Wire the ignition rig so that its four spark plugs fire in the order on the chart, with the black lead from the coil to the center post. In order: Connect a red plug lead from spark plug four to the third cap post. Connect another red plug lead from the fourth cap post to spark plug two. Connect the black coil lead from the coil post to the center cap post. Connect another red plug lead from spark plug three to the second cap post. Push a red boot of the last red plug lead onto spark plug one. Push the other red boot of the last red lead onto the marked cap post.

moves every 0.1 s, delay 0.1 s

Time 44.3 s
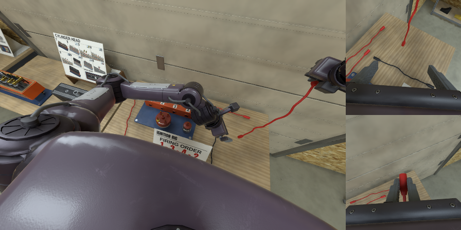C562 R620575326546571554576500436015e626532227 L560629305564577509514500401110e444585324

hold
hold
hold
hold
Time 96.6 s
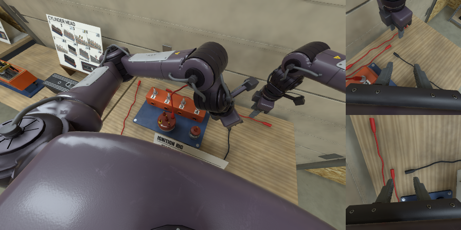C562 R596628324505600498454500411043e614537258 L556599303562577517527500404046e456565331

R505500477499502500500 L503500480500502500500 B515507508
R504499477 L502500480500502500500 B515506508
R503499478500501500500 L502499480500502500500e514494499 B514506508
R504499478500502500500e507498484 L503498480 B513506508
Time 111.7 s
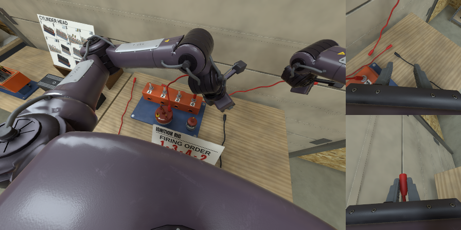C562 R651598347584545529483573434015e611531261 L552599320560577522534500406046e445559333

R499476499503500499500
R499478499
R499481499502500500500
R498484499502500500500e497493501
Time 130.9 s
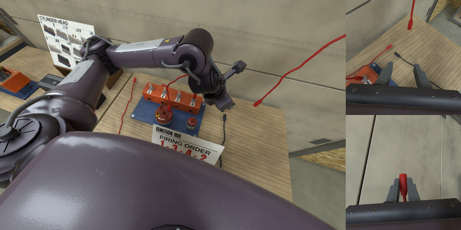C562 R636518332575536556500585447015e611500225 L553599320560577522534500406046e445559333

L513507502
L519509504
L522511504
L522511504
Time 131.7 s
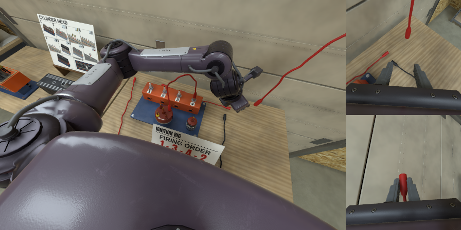C562 R636518332575536556500585447015e611500225 L571607324560577522534500406046e458561332

L522511504
L523511504
L523510505
L523509506500501499500
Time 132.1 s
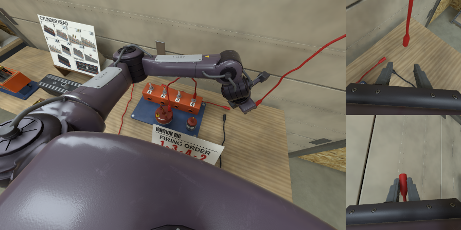C562 R636519332575536556500585447015e611500225 L582614327560577522534500406046e466564330

L523508506
L523506507
L523504507
L521503507
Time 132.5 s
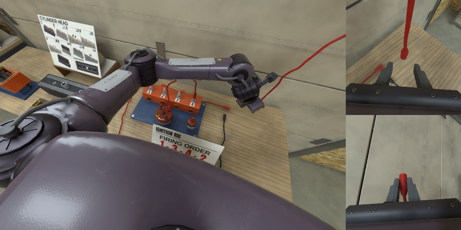C562 R636519332575536556500585447015e611500225 L593618330561577521533500406046e474565327

L515502505
L509501503
L503500501
L499499500
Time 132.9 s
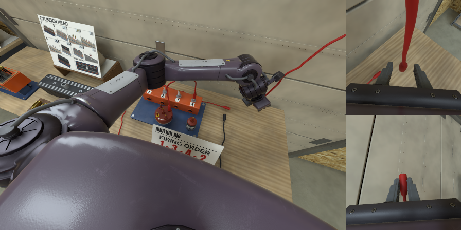C562 R635519332575536556500585447015e611500225 L599619332561577521533500406046e481564324

hold
hold
hold
hold
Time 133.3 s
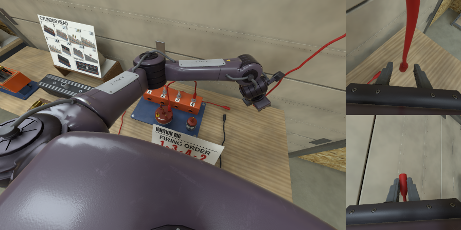C562 R635519332575536556500585447015e611500225 L599619332561576521533500406046e481564324

L498499499
L497499499
hold
hold
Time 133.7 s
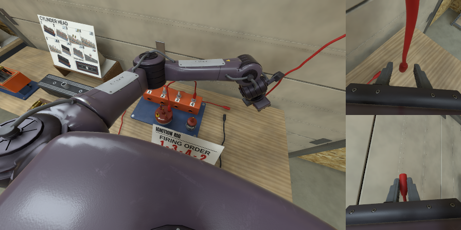C562 R635519332575536556500585447015e611500225 L599619332561576521533500406046e481564324

hold
hold
hold
hold
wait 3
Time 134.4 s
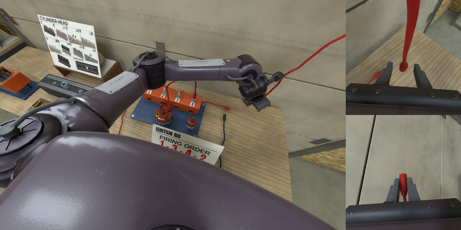C562 R635519332575536556500585447015e611500225 L599619332561576521533500406046e481565324

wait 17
L498499499500500500460
L498499499500500500460
L498499500500500500460
hold
hold
L499499499500500500470
hold
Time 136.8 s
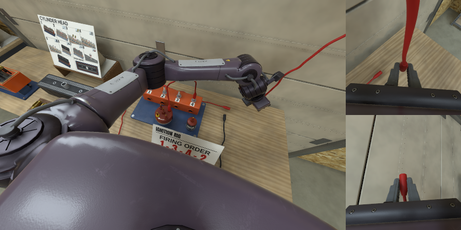C562 R635519332575536556500585447015e611500225 L599619333561577521533500406016e481564324

hold
L498499499
hold
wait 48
R496501498501501502500 L495496500e499496502
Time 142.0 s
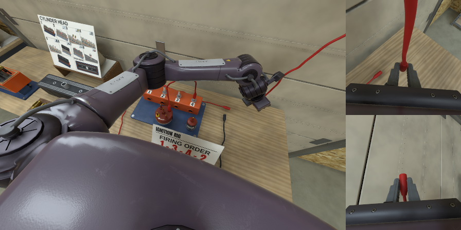C562 R635519332575536556500585447015e611500225 L599619332561577521533500406016e481564324

R493504497501502504500 L492492501
R488509495501504507500e492492507 L486487502500502500500
R484513494501506510500e486484506 L481482503500503500500
R481514493501507512500e483483506 L478480505500503500500
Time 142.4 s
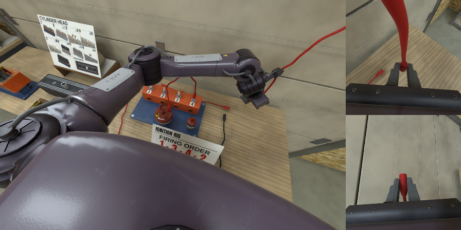C562 R632522331574541553490585449015e609499226 L595615333561577520532500405016e478562326

R481515493501507512500e484485506 L478479505500503500500
R483516492501507512500e486488506 L478479505500503500500
R484517491501508513500e488490505 L479479505500503500500
R483517492501508513500e489492506 L479480504500503500500
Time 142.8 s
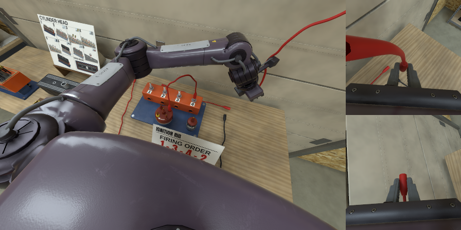C562 R626529328571553546469582452015e603492227 L586606336562576518527500404016e470559330

R482516493501507512500e491494506 L479479504500503500500
R481516493501507512500e494496505 L478480505500503500500
R482515493502507513500e496497505 L478480505500503500500
R482515493502507513500 L477481505500503500500
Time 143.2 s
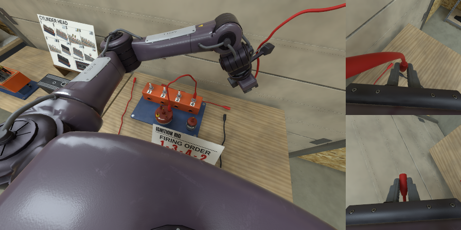C562 R618537325564566540448575459015e599489228 L577597338563576515523500403016e461556333

R482516493501507512500e498500506 L477481505500503500500
R482516493501507512500 L477484506500504500500
R480515493501507513500e500501505 L476485507500505500500
R479516494501506513500e499499502 L475486508500505500500
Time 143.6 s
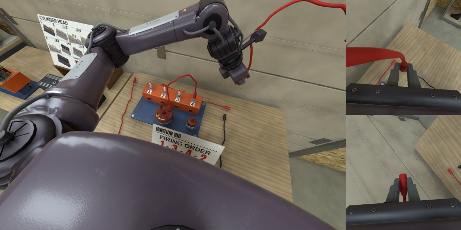C562 R611544322555576535431564467015e599488229 L567590341564576511517500401016e452553334

R478515495501504512500e499499499 L474487509500505500500
R475515496501499511500 L474488508500506500500
R472516497501495511500 L474487508500506500500
R469516498502492511500e511508497 L475488507500505501500
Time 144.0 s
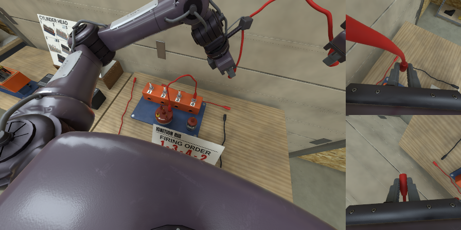C562 R601551320541584535420551470015e600489228 L556584345565576506509500400016e442551334

R468517498502491510500e514512498 L476488507500505501500
R467516498501490510500 L475487508500505500500e481490497
R466516499501489510500 L474487509500505500500e479485496
R465515499502489510500 L474487508500506500500
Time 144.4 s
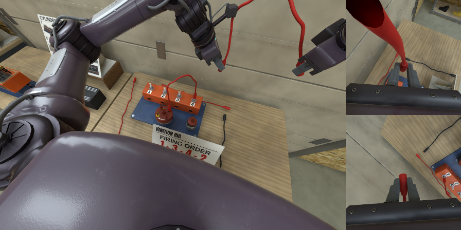C562 R586559320522589540417539459015e606494226 L545579349565576501501500400016e433549333

R465515498502490510500 L474488508499506500500
R466515498501490511500 L475488508499505500500e486490495
R467515498501489511500 L476488508500505500500e484485494
R467515498501489510500 L475489507500505500500
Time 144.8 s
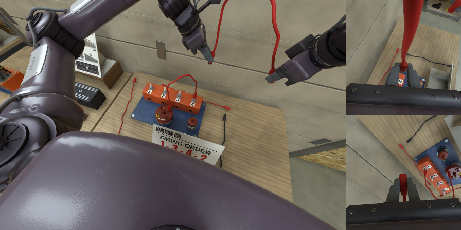C562 R571566320501590544420527447015e611499226 L534573353564576495492499400016e425543330

R466515498502489510500 L475491507500505500500e488489494
R466515499502490510500 L475496508500506500500e488488494
R467516498501490510500 L475502509500506500500
R467516497501489510500 L476507509500506500500e491494495
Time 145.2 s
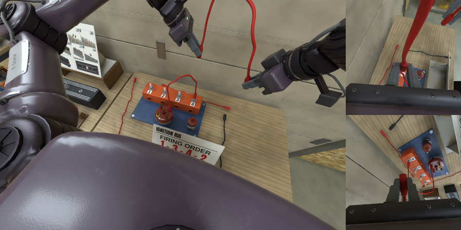C562 R556573320480587545426517435015e615506228 L523571357564576489484500401016e418539327

R467515497502489511500 L477511509500506501500
R467514496502490511500 L477511509501506501500
R467514496502490510500e503512512 L477513509500507500500e496495497
R467514497502490510500 L477513509500507500500
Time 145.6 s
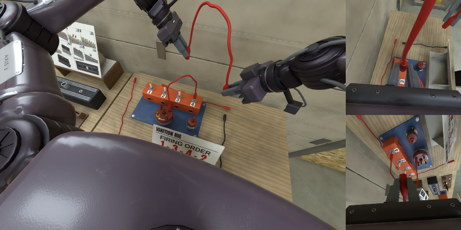C562 R542581318460582542435507424015e618512231 L512576361562577483474500403016e413538325

R467514498501490509500 L476512509500506500500e499494498
R468514499501492507500 L476514509500506500500e500491498
R469515501501494505500 L476513510501506500500
R470516504501495503500e489503531 L476513509501506501500e504490501
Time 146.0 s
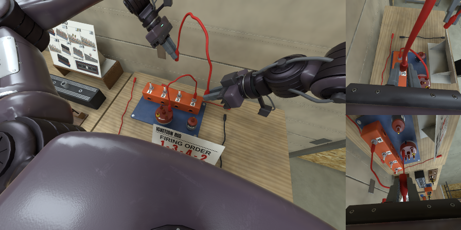C562 R527587318445575536446501416015e618516239 L502582366561576477464500407016e411534323

R471516506500497501500 L477514508500506501500e507486501
R471516507500498501500 L478513509500506500500
R470517507501497501500 L479514508500506500500e511493504
R471517507501497500500 L483516506500505500500
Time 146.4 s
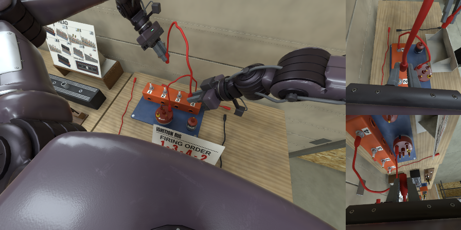C562 R514595322442574533450500413015e612517253 L492588371558576471456500410016e413530323

R471516506500498500500e478505531 L487518505500505500500
R472516506500498500500 L492522502500504501500
R473517506500498500500 L496525500501503501500
R474518506500498500500 L499527499501503500500
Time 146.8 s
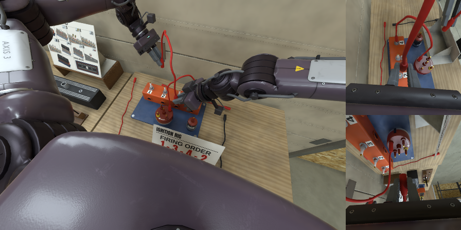C562 R501603325441574531454500411015e603520266 L486598373556576467450500414016e417530324

R477520505501498500500 L500527499500502500500
R483524504e482514518 L501528499500502500500
R489528502 L502528498500502500500
R495530500 L502528498500502500500
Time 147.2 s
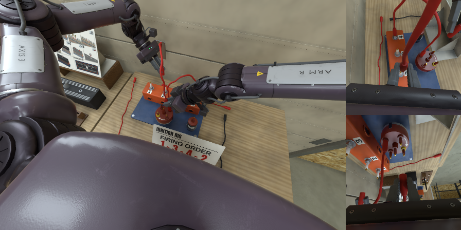C562 R491613328440574530456501410015e594525276 L486610373554576465446500416016e419534326

R498532499 L502527498501502500500
R500533499e493521509 L501527498501502500500
R500530499 L501525498500502500500
R500522499 L500518498
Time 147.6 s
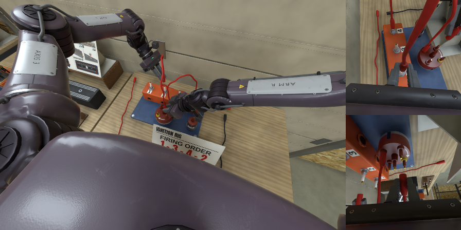C562 R490627328440574530456500410015e591534280 L487623373553576463443500418016e422540328

R500514499 L500511498501501500500
R500506498
hold
hold
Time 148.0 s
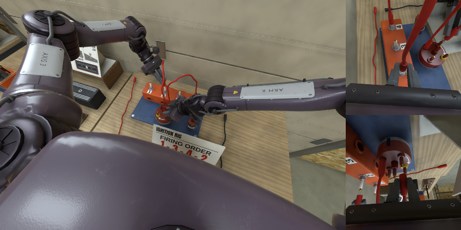C562 R490633328440574530455501410015e590539282 L487627373553576463442500419016e424543329

L501499498
hold
hold
R502499499 L501499498
R503499499 L502499497
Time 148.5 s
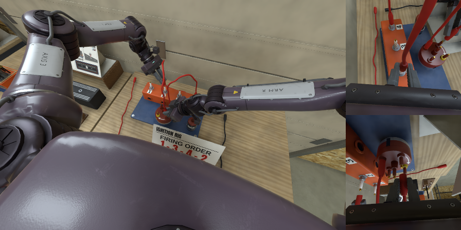C562 R490633328440574530455501410015e590539282 L487627373553576463442500419016e424543329

hold
R501499498 L501499498
hold
hold
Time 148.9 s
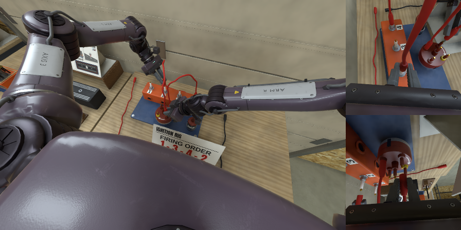C562 R490633328440574530455501410015e590539282 L487627373553576463442500419016e424543329

R500504499 L501502499
R500508500 L502504499
R500509499 L502505499
R501507499 L501506498
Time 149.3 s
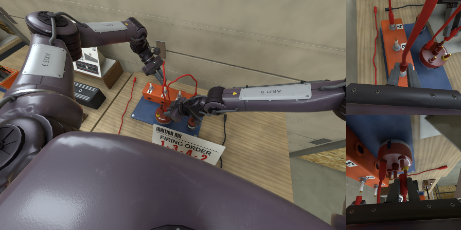C562 R490635329440574530455500410015e590541282 L488629374553576463442500419016e425543330

R501505499e497502502 L500506497
R500504499 L500504498
R500505498 L501504498
R500506498 L501505498
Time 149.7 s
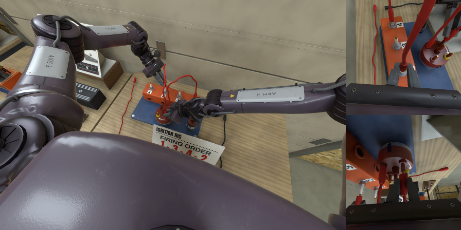C562 R490639329440574530455501410015e589543283 L487632374553576463442500419016e426545330

R500505499 L501505498
R501505499 L500505498
R501506498 L500505498
R501507498 L500506498
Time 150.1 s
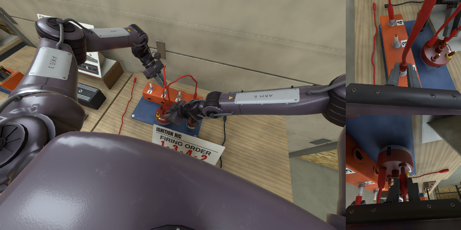C562 R490641329440574530456501410015e589545283 L487635374553576463442500419016e427547330

R500509499 L501508498
R500508499 L501510498
R500507499 L502508497
R500507499 L502507497
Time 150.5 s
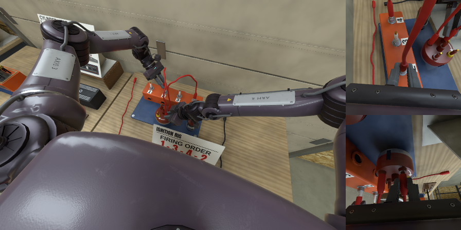C562 R490644329440574530456501410015e588547283 L487637374553576463442500419016e428548331

R500508499 L502507497
R500509499 L502508497
R500510499 L502510497
R500510499 L501511497
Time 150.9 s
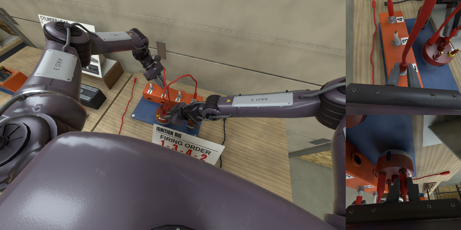C562 R490645330440573531455501411015e588548284 L487638375553576463442501418016e428549332

R500509499 L501509497
R500509499 L502508497
hold
hold
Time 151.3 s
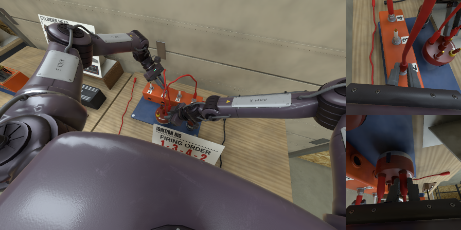C562 R490646330439573531455501410015e588549284 L487640375553576463442501418016e429550332

R500506499 L502505497
R500504499 L502502497
R500502499 L501500497
R500499499 L501497497
R500497499 L501496497
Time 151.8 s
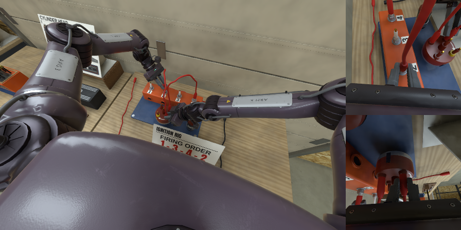C562 R490645329439574530455500410015e588549284 L487639374553576463442501418016e429550331

R500496499 L501494497
L501494497500500500500
hold
hold
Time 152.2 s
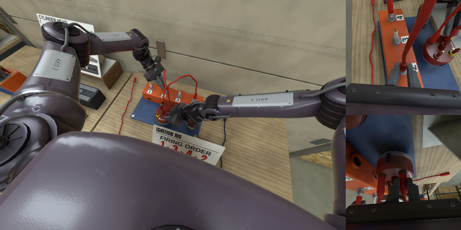C562 R490645328440574530456500410015e588548282 L487639373552577463442500418016e428549330

R500498499 L501496497
R500500499501500501515 L502498497500500499517
R500500499501500501513 L502499497
R500500499500500500500
